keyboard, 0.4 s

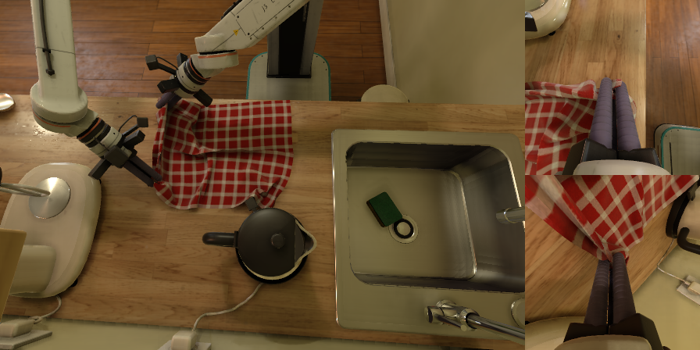R -307 633 186, 45 81 -38, 89 -37 27, 9. L -303 626 399, -75 65 -11, -19 -4 98, 9. Camera 1601, -4 96 29, 100 5 0

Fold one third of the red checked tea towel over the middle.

R> a59 f30 w1 i3 x4 L> a60 f27 w2 i1 x4
